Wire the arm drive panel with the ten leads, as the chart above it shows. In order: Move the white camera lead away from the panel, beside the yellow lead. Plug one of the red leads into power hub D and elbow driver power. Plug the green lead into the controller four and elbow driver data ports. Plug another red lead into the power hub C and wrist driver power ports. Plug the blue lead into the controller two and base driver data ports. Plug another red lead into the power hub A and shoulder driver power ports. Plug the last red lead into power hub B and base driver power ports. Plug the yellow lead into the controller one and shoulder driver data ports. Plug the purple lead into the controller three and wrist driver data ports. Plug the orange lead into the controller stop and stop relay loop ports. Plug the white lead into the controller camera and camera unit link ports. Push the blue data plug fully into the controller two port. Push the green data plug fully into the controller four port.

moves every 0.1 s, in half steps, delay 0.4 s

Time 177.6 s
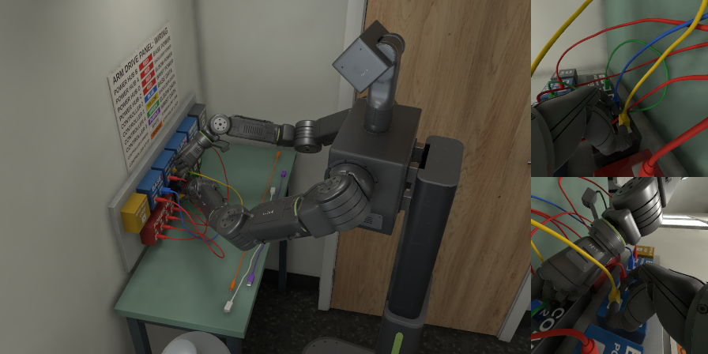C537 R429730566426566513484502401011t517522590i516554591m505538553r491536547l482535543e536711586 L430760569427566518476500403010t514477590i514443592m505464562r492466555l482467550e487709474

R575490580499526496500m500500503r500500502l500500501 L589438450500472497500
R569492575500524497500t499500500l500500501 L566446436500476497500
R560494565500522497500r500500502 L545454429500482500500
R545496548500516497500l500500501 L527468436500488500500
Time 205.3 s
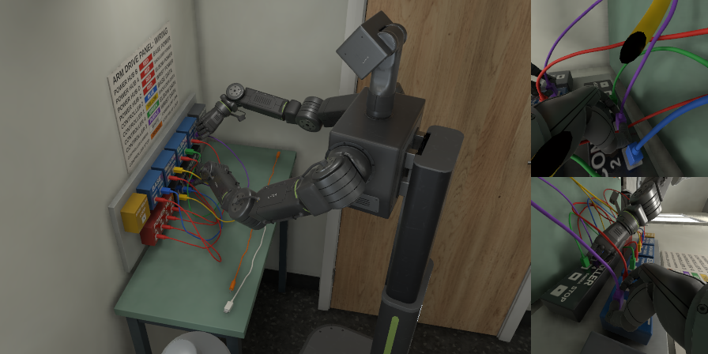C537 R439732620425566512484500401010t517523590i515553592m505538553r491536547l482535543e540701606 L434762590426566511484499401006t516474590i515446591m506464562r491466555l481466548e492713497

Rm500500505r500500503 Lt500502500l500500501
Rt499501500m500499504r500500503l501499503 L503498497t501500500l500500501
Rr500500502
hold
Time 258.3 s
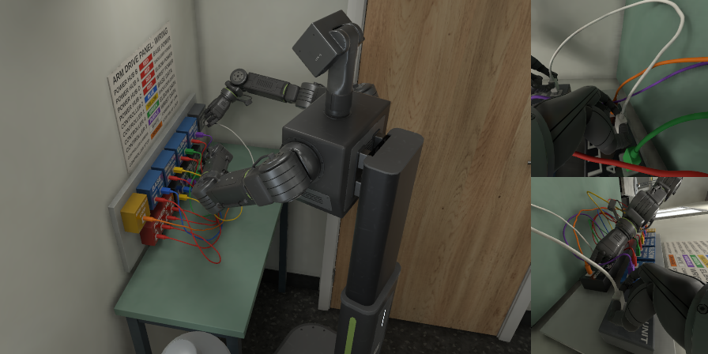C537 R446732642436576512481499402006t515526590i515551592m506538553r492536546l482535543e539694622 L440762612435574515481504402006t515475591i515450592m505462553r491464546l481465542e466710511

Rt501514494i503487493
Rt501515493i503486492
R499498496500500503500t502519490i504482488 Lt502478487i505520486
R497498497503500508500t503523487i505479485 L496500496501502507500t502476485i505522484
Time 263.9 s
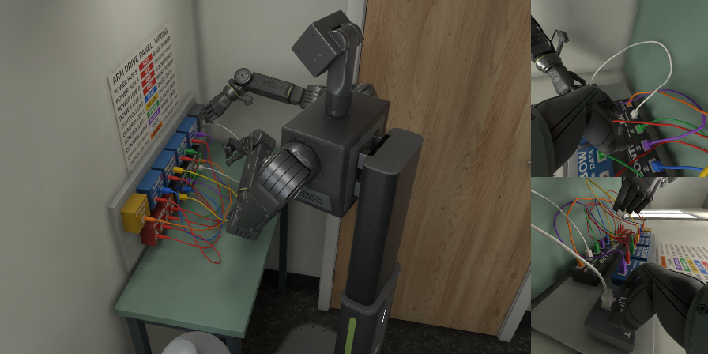C537 R444727642426566514481499402009t514524590i514555591m506537562r492534555l482533549e544697623 L465741595427568493510500400009t514476590i514445592m505464562r491467555l482468550e488730503

hold
hold
R503498497 L494500492500504500500t500499500i500502500
L486502486499506501500i500502499e473496484
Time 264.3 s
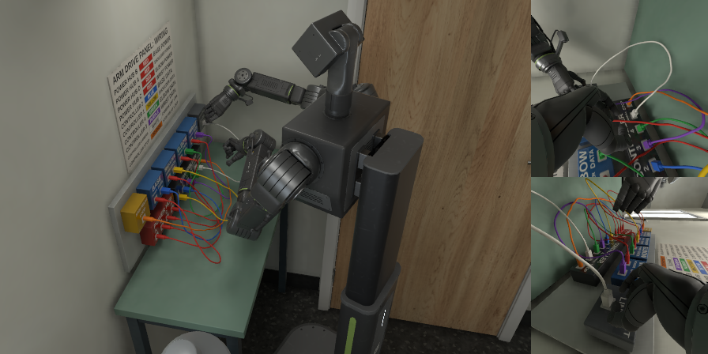C537 R445727642426566514481499402009t514524590i514555591m506537562r492534555l482533549e544697623 L465741594427568493510500400009t514476590i514445592m505464562r491467555l482468550e488730503

L470506476497512500500t501493498i501507497m500500498r500499498l500499499
L459512468497516500500t500499500i500502500m500500501r500499500l500500501
L443522458494522500500t501495498i501505498m500500499r500500499l500500499e435494441
L429530452492526500500t500502501i500497501m500499501r500500501l500500501e428490431
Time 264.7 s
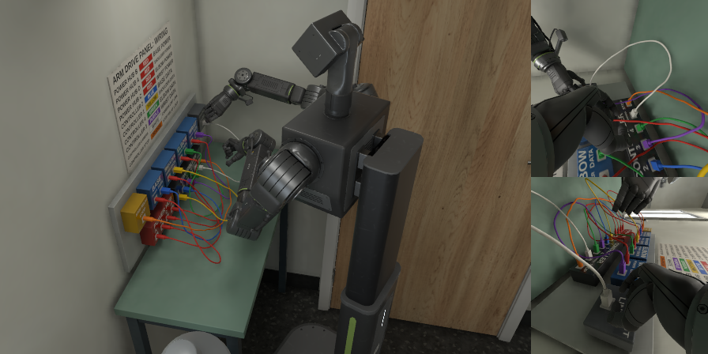C537 R445727642426566514481499402009t514524590i514555591m506537562r492534555l482533549e544697623 L465741594427568492510499400008t514476590i515446592m505464562r491467555l482468550e488730503

L419542453489526500500e429484432
L415552455487524501500i499497502r500500501
L418554458489520500500m500500501
L426550458490518501500e469492449
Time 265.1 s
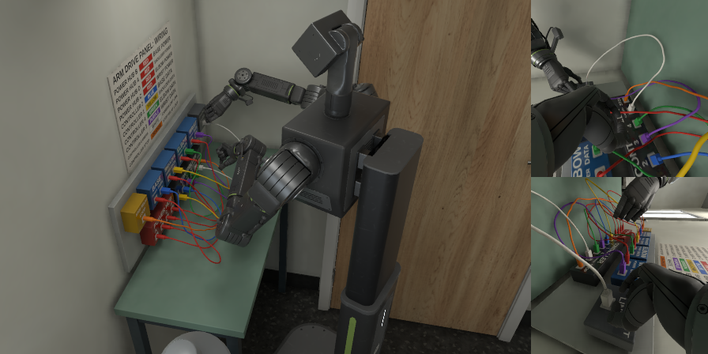C537 R445727642426566514481499402009t514524590i514555591m506537562r492534555l482533549e544697623 L456744589426568499499496400002t515472589i516450590m505464561r491466554l482467549e478729494

L436542462
L449534469496508499500
L463524477
L477514486499504499500l501500500
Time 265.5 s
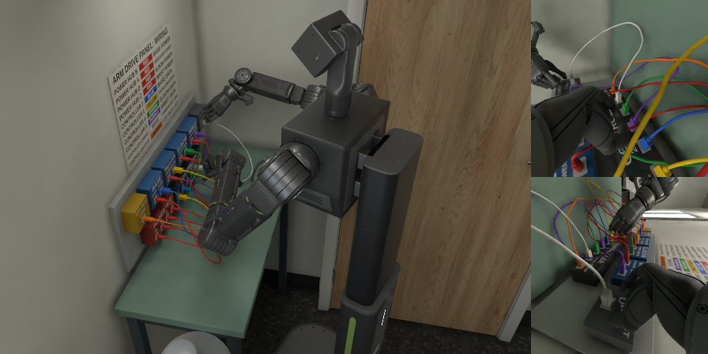C537 R445727642426566514481499402009t514524590i514555591m506537562r492534555l482533549e544697623 L444753583426567503487490401006t515474590i515447592m505463562r491466555l482467550e470727485

L489508492500502500500
hold
hold
hold
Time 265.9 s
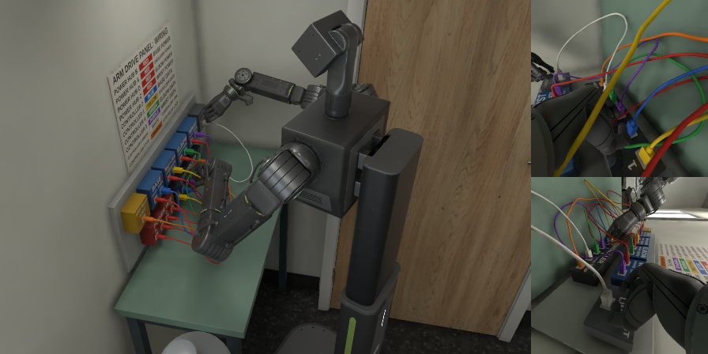C537 R445727642426566514481499402009t514524590i514555591m506537562r492534555l482533549e544697623 L437757579427568504483488402006t515474590i515447592m505463562r491466555l482467550e468727481

L499504496500502500500
L497508497500504500500
L496516496500506500500
L494518497501506499500
L497518497501506499500l500501500
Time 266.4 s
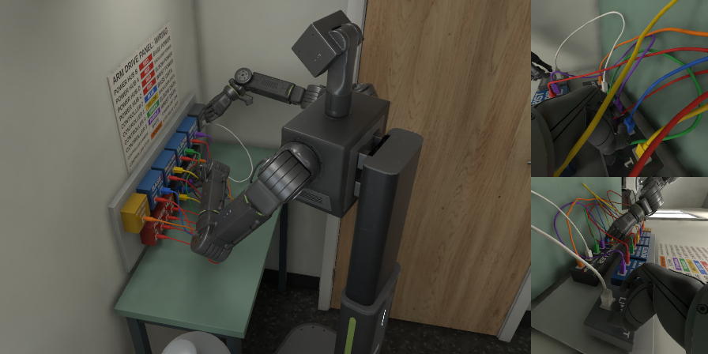C537 R445727642426566514481499402009t514524590i514555591m506537562r492534555l482533549e544697623 L436758579427568505483488402007t515474590i515447592m505463562r492466555l482467550e467726480

L497514497500506500500t500498500i501503500
L499510499t500496500i501505500
L499508499i500505500l500499500
L499506499i499500500
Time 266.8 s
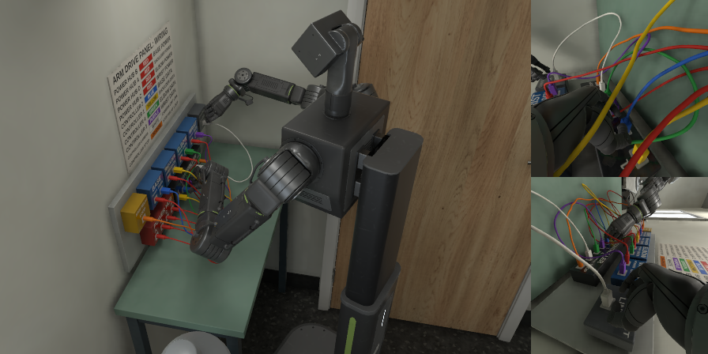C537 R445727642426566514481499402009t514524590i514555591m506537562r492534555l482533549e544697623 L435760579427568506480488403007t515474590i515447592m505463562r492466555l482467550e467726479

Lt500498500i500499499
Lt500499499i501505498
Lt501493496i502511494m500500497r500500498l500500498
L497500497t501487493i503517491
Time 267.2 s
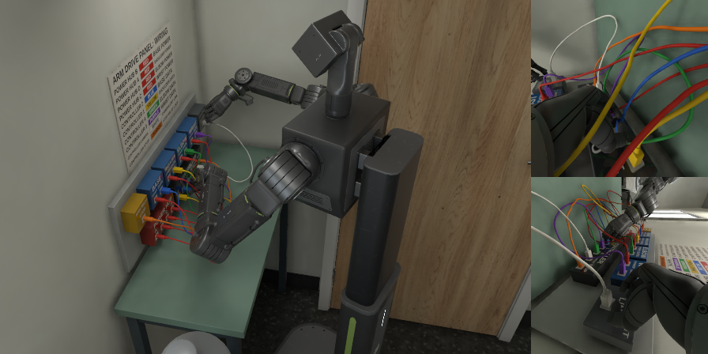C537 R445727642426566514481499402009t514524590i514555591m506537562r492534555l482533549e544697623 L435762579427568508478488403002t515471590i515450592m505463562r492466555l482467550e467726479

L494500497t502485491i504517489r500500497l501500498
Lm500500497l501500498
L492502497t502484491i504517489r500500498
L489502497m500500497r500500498l500500498
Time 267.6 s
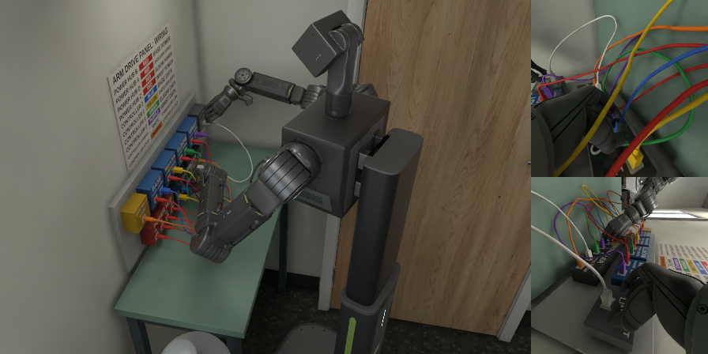C537 R445727642426566514481499402009t514524590i514555591m506537562r492534555l482533549e544697623 L435762579427568508478488403002t515471590i515451592m505463561r492466554l482467549e467726479

L486502497501502499500m500500497r500500498l500500498
L483502497
L480502497m500500498r500500498l500500498
L479502496
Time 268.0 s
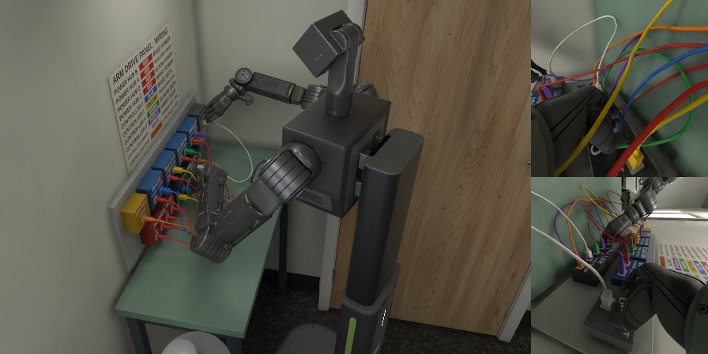C537 R445727642426566514481499402009t514524590i514555591m506537562r492534555l482533549e544697623 L435762579427568509477488403002t515471590i515451592m505463558r492466552l483467547e467726479

L479504496m500499498r500499498l500499498
L480504497
hold
L489504494
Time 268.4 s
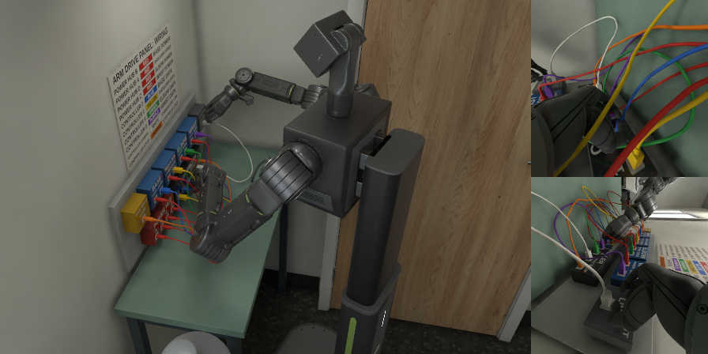C537 R445727642426566514481499402009t514524590i514555591m506537562r492534555l482533549e544697623 L435762579427568510476488404001t516471589i515451592m505463555r492466550l482467545e466726479

L494502494500498500500t500485493r500499499l500499500
L497502494t499489496i503513492m500501502r500500501l500500501
L500502494t498497500i501504497m500500505r500502503l500501503
L500500494t498503501i500497499m500502507r500501505l500501504
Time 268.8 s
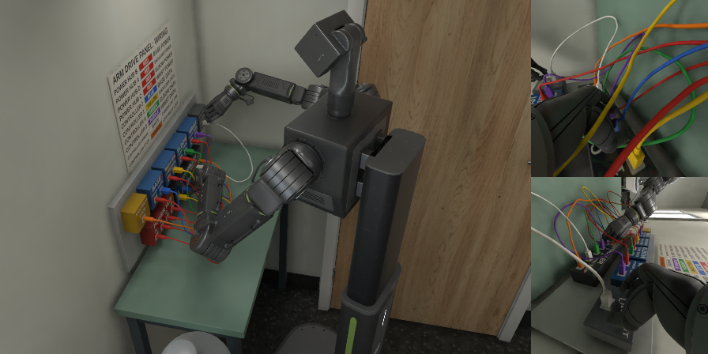C537 R445727642426566514481499402009t514524590i514555591m506537562r492534555l482533549e543697623 L435762579427568510476488404002t517471589i515450592m505462553r492465548l482466543e466725479

L500498494t498504501i500496499m500501507l500501503
L501492496t498506502m500500505r500500503
L503486497t498506502l500500501
L504480496t497505502r500500502l500500501
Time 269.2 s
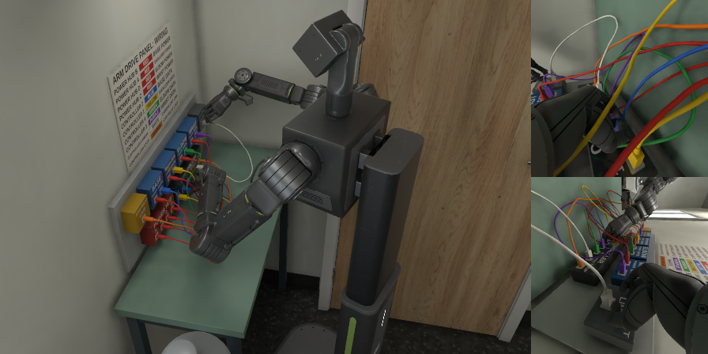C537 R445727642426566514481499402009t514524590i514555591m506537562r492534555l482533549e544697623 L435762579427568509477488403001t516470589i515449592m505463558r492467551l482466546e466726479

L504480496i500501500r500500502l501500503
L503484497
Ll500500501
hold
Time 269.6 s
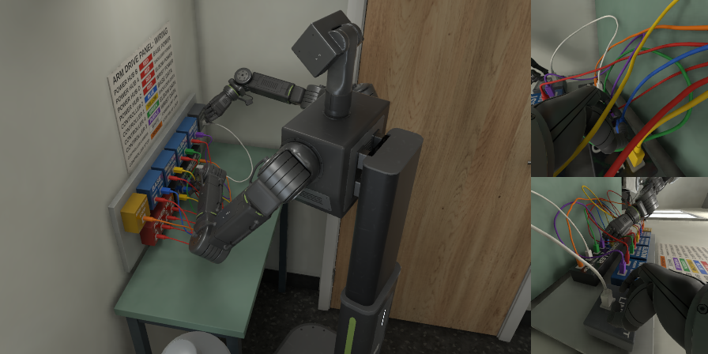C537 R445727642426566514481499402009t514524590i514555591m506537562r492534555l482533549e544697623 L435761579427568509477488403007t515475590i515446591m505463562r492467554l482467548e466726479

hold
Lt500500501l500501500
Lt501499500
Ll501501501
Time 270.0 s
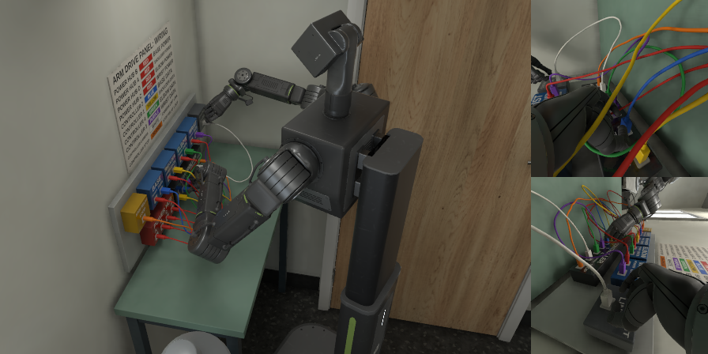C537 R445727642426566514481499402009t514524590i514555591m506537562r492534555l482533549e544697623 L435759579427568509477488403009t513476591i515447591m505463562r492467555l482467550e466726478

L500502497t501498499
L500506497
L499510499l500499500
L499514499
L497512497
L497512497500498500500t500499500i500503500
Lt500497500i500505500
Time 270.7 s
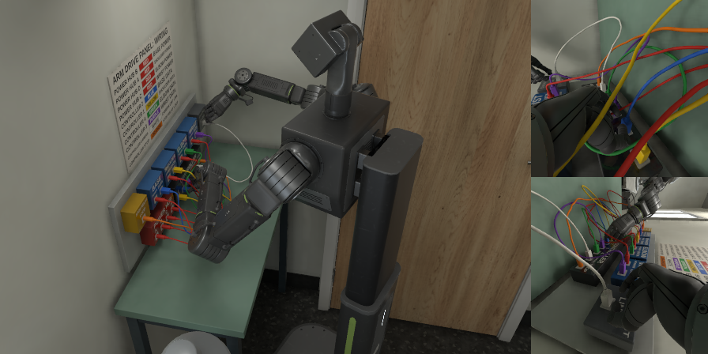C537 R445727642426566514481499402009t514524590i514555591m506537562r492534555l482533549e544697623 L435759579427568509477488403007t514475591i515447591m505463562r492467555l483468551e466726478

L499508499
L499508499i500500499
Lt501498501i500499499
hold
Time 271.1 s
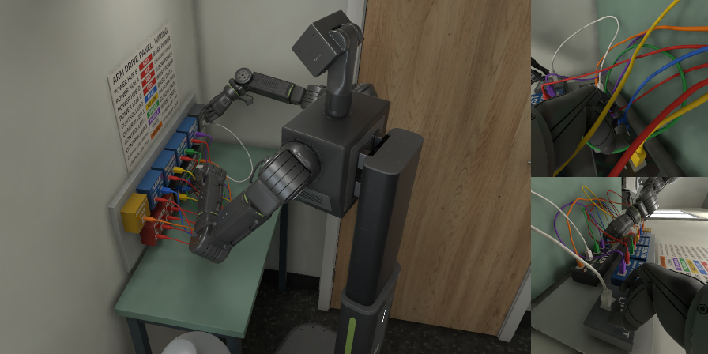C537 R445727642426566514481499402009t514524590i514555591m506537562r492534555l482533549e544697623 L435761579427568509477488403005t514474590i515448592m505463562r492467555l482467550e466726479

Lt501498502
L494504497
L494500497t500499499i500503499
L490502499t501490494i502511494m500500498r500499498l500500498
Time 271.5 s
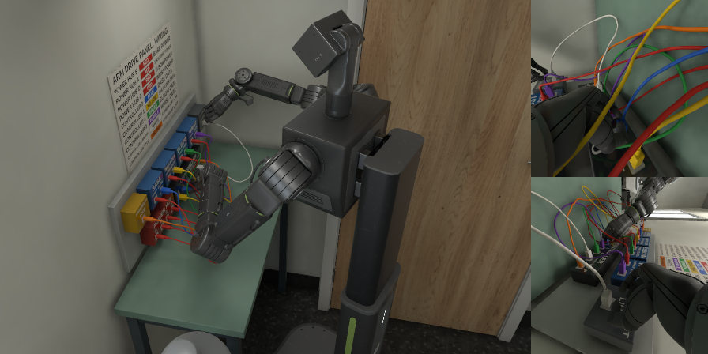C537 R445727642426566514481499402009t514524590i514555591m506537562r492534555l482533549e544697623 L435762579427568508478488403002t514471589i515449591m505463562r492467555l482467550e467726479

L487502499500502500500t502483489i504518489m500500497r500500497
L486502500t503480488i504518488
L483502500m500500497r500500498l501500498
L480502500500502500500r500500498
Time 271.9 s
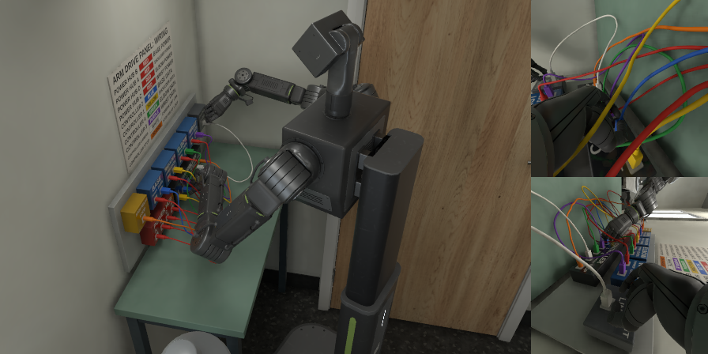C537 R445727642426566514481499402009t514524590i514555591m506537562r492534555l482533549e544697623 L435762579427568508478488403001t515469590i515449591m505463562r492467555l482467550e467726479

L479504499m500500497r500500498l501500498
L476504499r500500498l500500498
hold
Lm500500498r500500498l500500498
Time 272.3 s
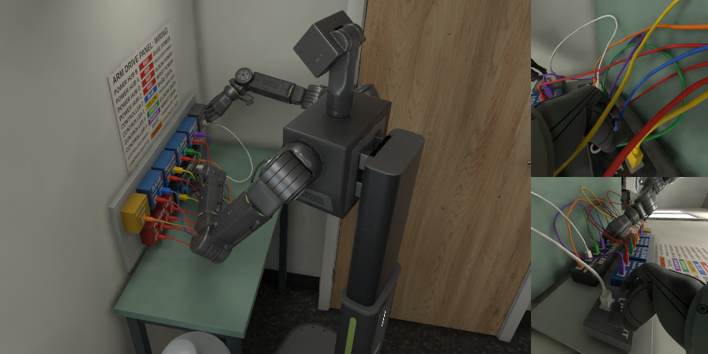C537 R445726642426566514481499402009t514524590i514555591m506537562r492534555l482533549e544697623 L435762579427568509477488403000t516469589i516452590m506463559r492466553l482467548e466726479

hold
hold
L483506497m500500498r499499499l500499499
L489506497
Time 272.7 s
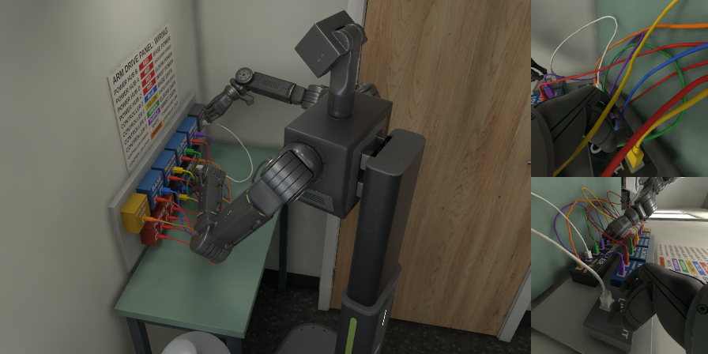C537 R446726642426566514481499402009t514524590i514555591m506537562r492534555l482533549e543697623 L435762579427568510476488404000t517469589i516452590m506463556r492467550l482467545e466725479

L494504497
L499504496m500499499r500499499
L501504496t500485492i502513492m500500501r500500501l500500501
L501502496t499497498i501503498m500500505r500502503l500501503
L503500494t498505501i499496501m500502507r500501505l501502504
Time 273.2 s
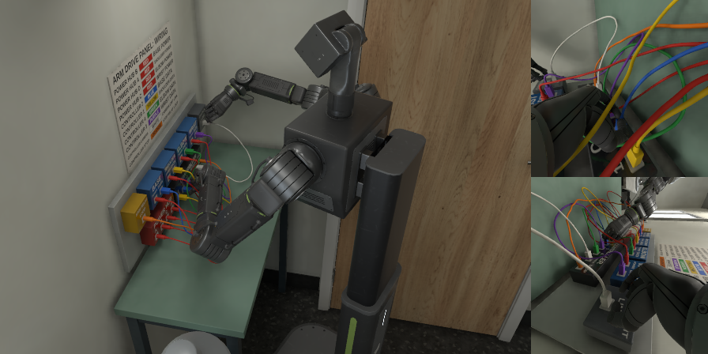C537 R445727642426566514481499402009t514524590i514555591m506537562r492534555l482533549e543697623 L435762579427568510476488404000t517469589i516452590m506463553r492466548l482466544e466726479

L504496496t498507501i498495501m500501507l500501505
L507488496t498508502i498494502m500500505l500500503
L508482497t498506502i499497501r500500502l500500502
L511476503500498500500t499504501
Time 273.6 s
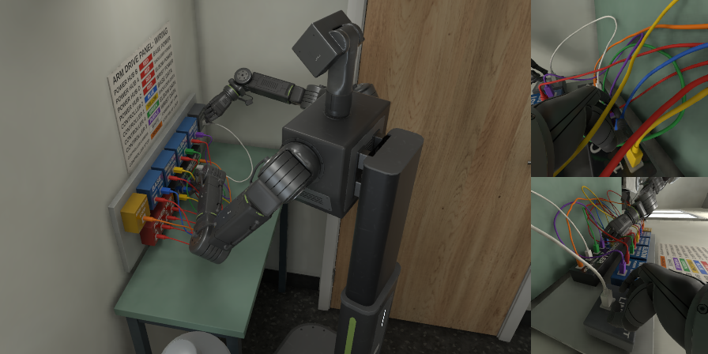C537 R445727642426566514481499402009t514524590i514555591m506537562r492534555l482533549e543697623 L435762579427568510476488404000t516468589i516452590m506463556r492467550l482467546e466726479

L514476514500494500500r500500502
L517476537500492500500t500501500i500501500
L520480557500492500500t500498500
L520484576t501498500
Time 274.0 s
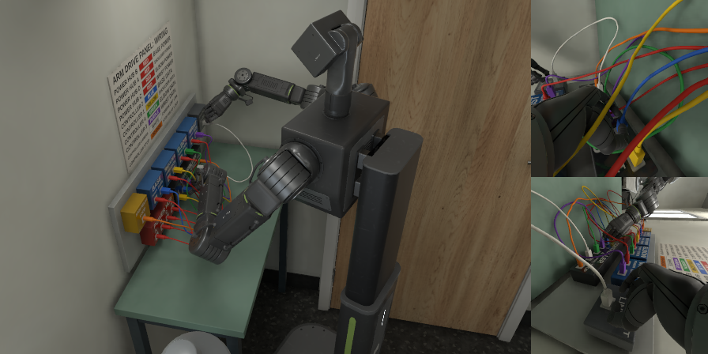C537 R445727642426566514481499402009t514524590i514555591m506537562r492534555l482533549e544697623 L436761578427568509476488404008t514476591i515446592m506464562r492467554l482467550e466726478

L520490588
L516498583l500499500
L509502571t500499500
L504504549500502500500
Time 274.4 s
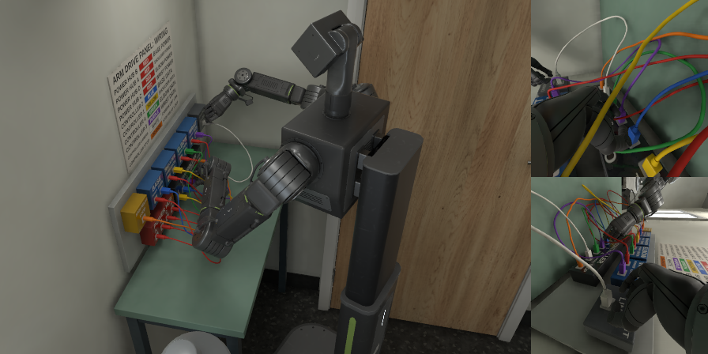C537 R445727642426566514481499402009t514524590i514555591m506537562r492534555l482533549e544697623 L438758584427568507480488403008t514476591i515447592m506464562r492467555l482468550e468726483

L501504530
hold
Ll500501500
hold
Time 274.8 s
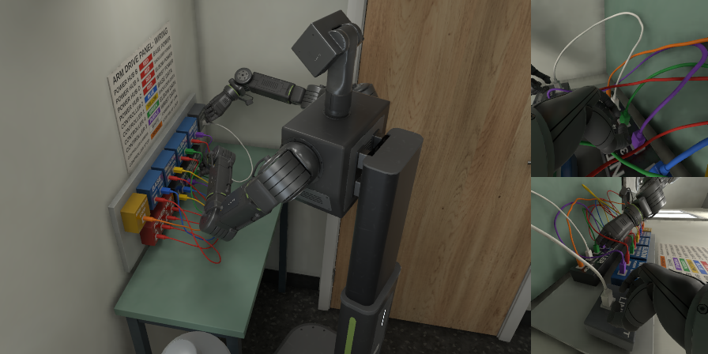C537 R445727642426566514481499402009t514524590i514555591m506537562r492534555l482533549e544697623 L440758597427568506481488403007t515475591i515447592m506464562r492467555l482467550e471724497

hold
L499504499501502501500
L499508499503502500500
L499516499503504500500
L499518499504504499500
